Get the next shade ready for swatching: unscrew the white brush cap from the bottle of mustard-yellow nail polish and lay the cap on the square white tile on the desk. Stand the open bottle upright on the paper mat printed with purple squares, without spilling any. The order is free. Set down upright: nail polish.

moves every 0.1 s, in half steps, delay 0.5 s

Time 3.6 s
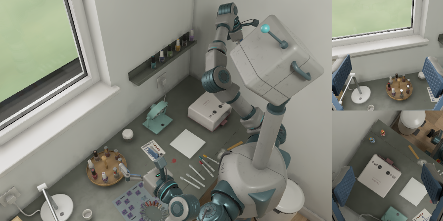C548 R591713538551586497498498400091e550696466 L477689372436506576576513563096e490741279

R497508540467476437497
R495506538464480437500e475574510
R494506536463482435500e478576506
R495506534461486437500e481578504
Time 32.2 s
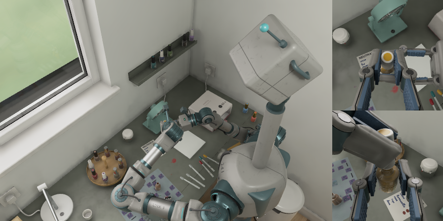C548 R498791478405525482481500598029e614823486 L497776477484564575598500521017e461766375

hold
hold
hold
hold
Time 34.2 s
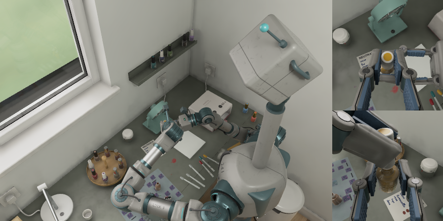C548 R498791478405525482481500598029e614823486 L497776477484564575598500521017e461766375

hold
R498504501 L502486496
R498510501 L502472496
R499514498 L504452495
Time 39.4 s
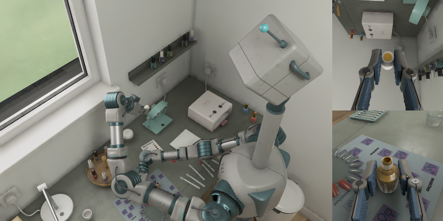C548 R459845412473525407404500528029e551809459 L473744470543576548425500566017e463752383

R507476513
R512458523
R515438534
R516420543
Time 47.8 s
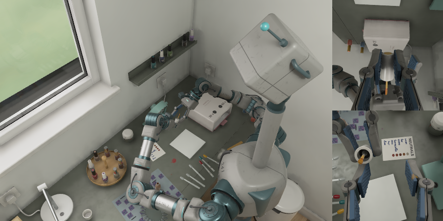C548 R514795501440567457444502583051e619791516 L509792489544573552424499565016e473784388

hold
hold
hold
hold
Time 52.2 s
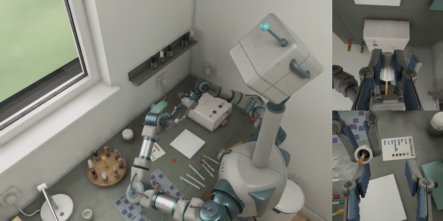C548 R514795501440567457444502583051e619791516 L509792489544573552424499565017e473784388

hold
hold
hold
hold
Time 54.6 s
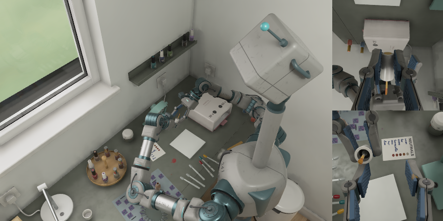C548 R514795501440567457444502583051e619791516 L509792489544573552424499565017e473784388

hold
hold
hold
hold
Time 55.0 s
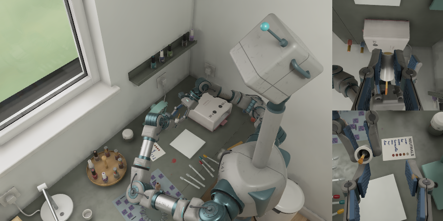C548 R514795501440567457444502583051e619791516 L509792489544573552424499565017e473784388

hold
hold
hold
hold
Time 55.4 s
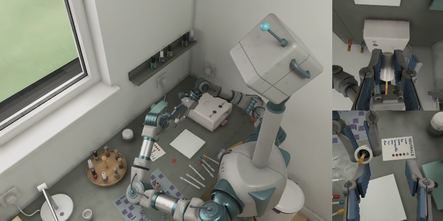C548 R514795501440567457444502583051e619791516 L509792489544573552424499565017e473784388

hold
hold
hold
hold
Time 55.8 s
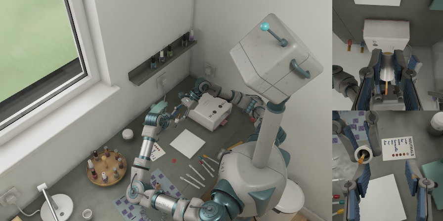C548 R514795501440567457444502583051e619791516 L509792489544573552424499565017e473784388

hold
hold
hold
hold
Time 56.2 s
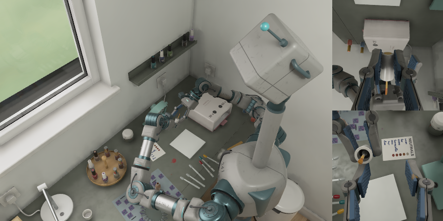C548 R514795501440567457444502583051e619791516 L509792489544573552424499565017e473784388

hold
hold
hold
hold
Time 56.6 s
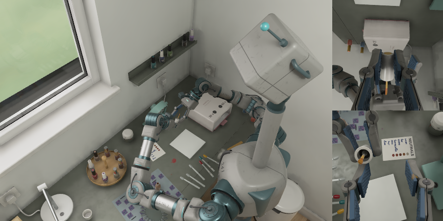C548 R514795501440567457444502583051e619791516 L509792489544573552424499565017e473784388

hold
hold
hold
hold
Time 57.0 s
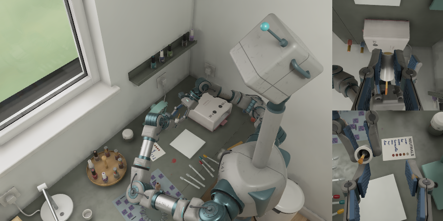C548 R514795501440567457444502583051e619791516 L509792489544573552424499565017e473784388

hold
hold
hold
hold
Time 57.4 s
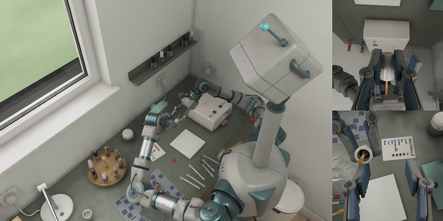C548 R514795501440567457444502583051e619791516 L509792489544573552424499565017e473784388

hold
hold
hold
hold
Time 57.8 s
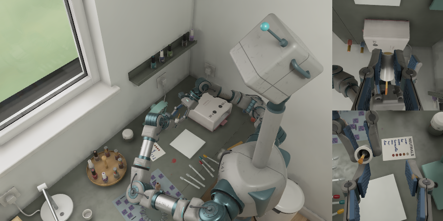C548 R514795501440567457444502583051e619791516 L509792489544573552424499565017e473784388

hold
hold
hold
hold
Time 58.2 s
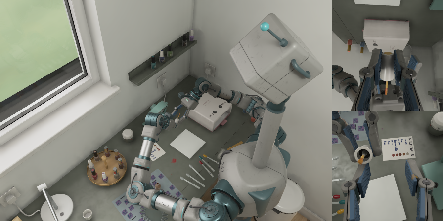C548 R514795501440567457444502583051e619791516 L509792489544573552424499565017e473784388

hold
hold
hold
hold
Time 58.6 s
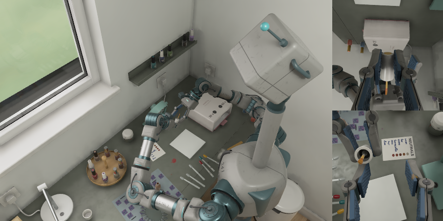C548 R514795501440567457444502583051e619791516 L509792489544573552424499565017e473784388

hold
hold
hold
hold
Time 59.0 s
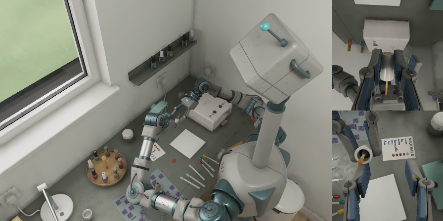C548 R514795501440567457444502583051e619791516 L509792489544573552424499565017e473784388

hold
hold
hold
hold
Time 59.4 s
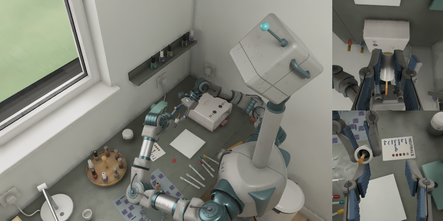C548 R514795501440567457444502583051e619791516 L509792489544573552424499565017e473784388

hold
hold
hold
R514496505
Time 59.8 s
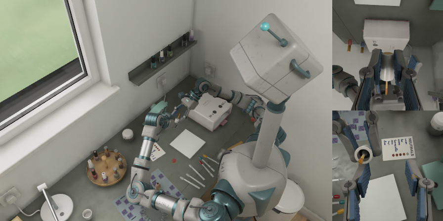C548 R514795501440567457444502583051e619791516 L509792489544573552424499565017e473784388

R530494518
R551490537
R566488556500504500500
R561484577502510499500
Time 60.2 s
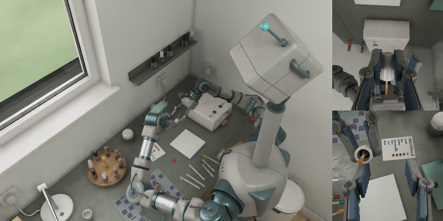C548 R514795501440567457444502583051e619791516 L509792489544573552424499565017e473784388

R546478590502514499500 L502498496501500502500
R530474599503518498500 L503506498500504507500
R521474601502522496500 L506516501502512516500
R517472599502524496500 L514528505503522528500
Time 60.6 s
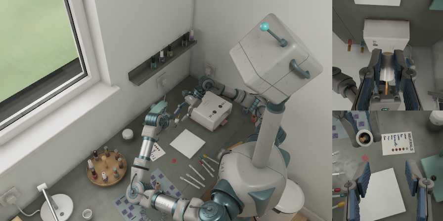C548 R520794505440567458444501583051e626788516 L509792489544573552424499565017e473784388

R517474591503522498500 L519540509503530538500
R513480569503516498500 L523546508502536543500
R508486541502510499500 L523548508501540546500
R502492516502506499500 L521550509499542546500
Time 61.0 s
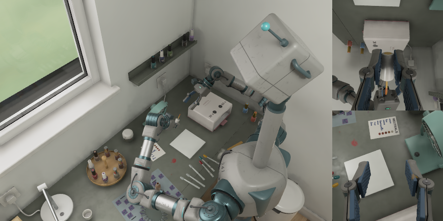C548 R531790525436568465453501588051e636781517 L510793489543574551425497566016e473784388

L521548509496542542500
R500496497 L521548509495544541500
L521548509492544540500
L523550508488544538500
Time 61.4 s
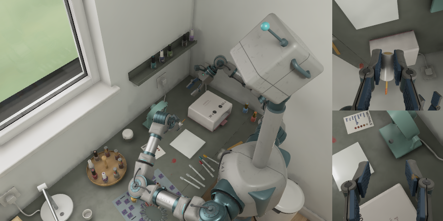C548 R535786545433570476466501594051e635777519 L513802491532583544445479581016e475781393

L521548509487546537500
L521546509485546533500
L520544508485542531500
L516536505486536525500
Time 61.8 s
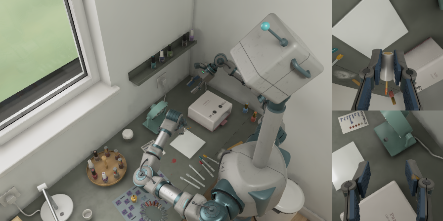C548 R536785548433570478469500595051e634776519 L518814494516593534484468593016e480777402

L512532503487532519500
L511536502489528515500
L511544502489522513500
L507546500493512507500
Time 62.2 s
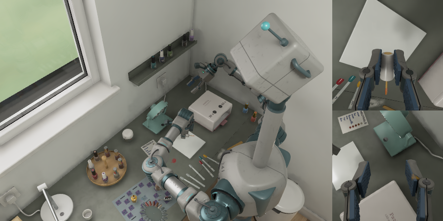C548 R536785548433570478469500595051e634776519 L523826497499598521525480595016e490773412

L503542498500504503500
L500526497
L500510497
hold
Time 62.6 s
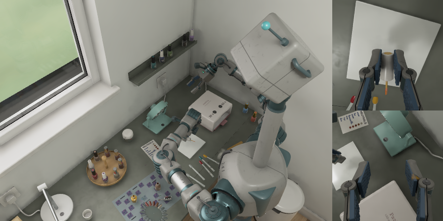C548 R536785548433570478469500595051e634776519 L526835498487598513551495586016e499773419

hold
hold
hold
hold
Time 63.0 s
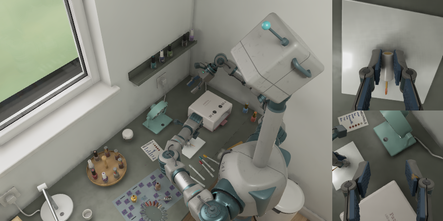C548 R536785548433570478469500595051e634776519 L527844499484598510555500583016e504777420

hold
hold
hold
hold
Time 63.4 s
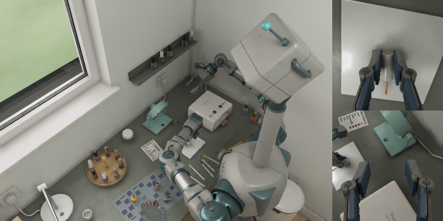C548 R536785548433570478469500595050e634776519 L527844499485598511555500583016e504777420

hold
hold
hold
hold
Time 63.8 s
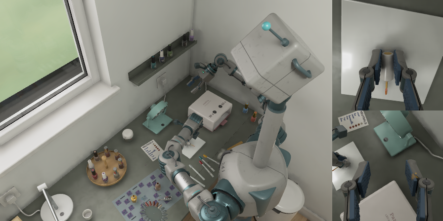C548 R536785548433570478469500595050e634776519 L527844499485598511555500583016e504777420

hold
hold
hold
hold
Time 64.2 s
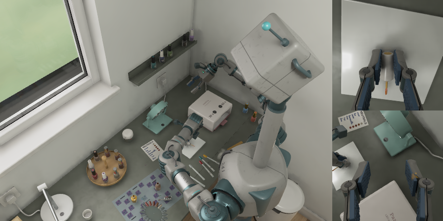C548 R536785548433570478469500595050e634776519 L527844499485598511555500583016e504777420

hold
hold
hold
hold
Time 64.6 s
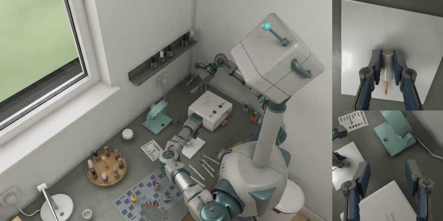C548 R536785548433570478469500595050e634776519 L527844499485598511555500583016e504777420

hold
hold
hold
hold
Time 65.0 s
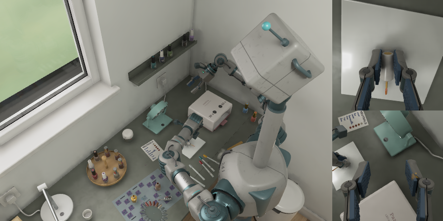C548 R536785548433570478469500595050e634776519 L527844499485598511555500583016e504777420

hold
hold
hold
hold
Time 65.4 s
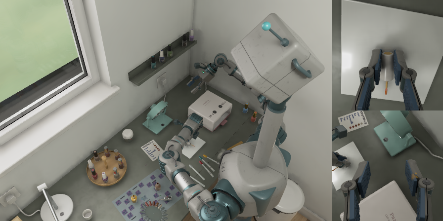C548 R536785548433570478469500595050e634776519 L527844499485598511555500583016e504777420

hold
hold
hold
hold
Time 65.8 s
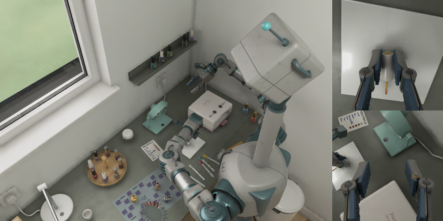C548 R536785548433570478469500595050e634776519 L527844499485598511555500583016e504777420

hold
hold
hold
hold
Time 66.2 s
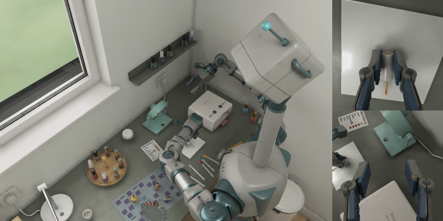C548 R536785548433570478469500595050e634776519 L527844499485598511555500583016e504777420

hold
hold
hold
hold
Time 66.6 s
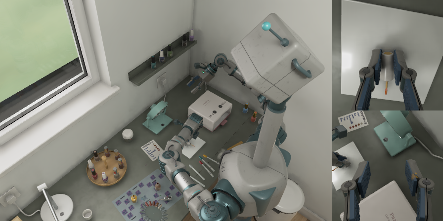C548 R536785548433570478469500595050e634776519 L527844499485598511555500583016e504777420

hold
hold
hold
hold
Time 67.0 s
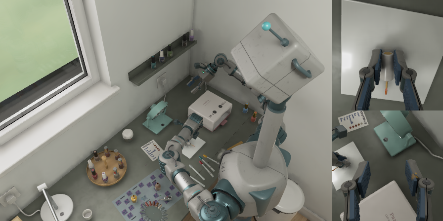C548 R536785548433570478469500595050e634776519 L527844499485598511555500583016e504777420

hold
hold
hold
hold
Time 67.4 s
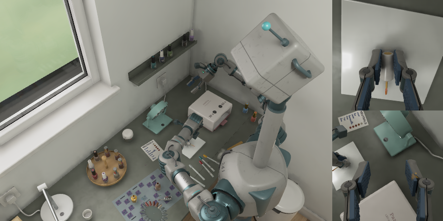C548 R536785548433570478469500595050e634776519 L527844499485598511555500583016e504777420

hold
hold
hold
hold
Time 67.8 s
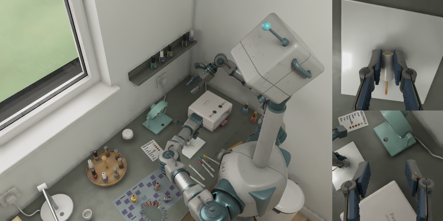C548 R536785548433570478469500595050e634776519 L527844499485598511555500583016e504777420

hold
L500502497500500500519
hold
hold
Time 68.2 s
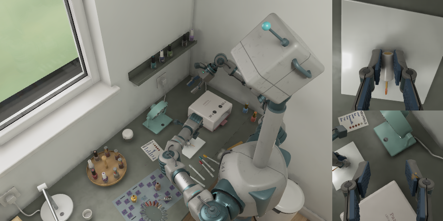C548 R536785548433570478469500595050e634776519 L527844499485598511555500583016e504777420

hold
L499500496
L499492496
L500482493
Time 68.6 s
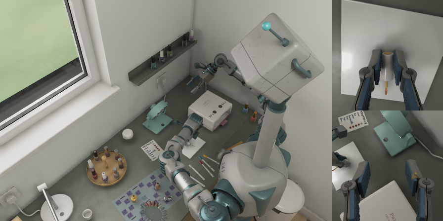C548 R536785548433570478469500595051e634776519 L527844499485598511556500583020e504777420

L502458489
L500436483
L499416471
L499404461
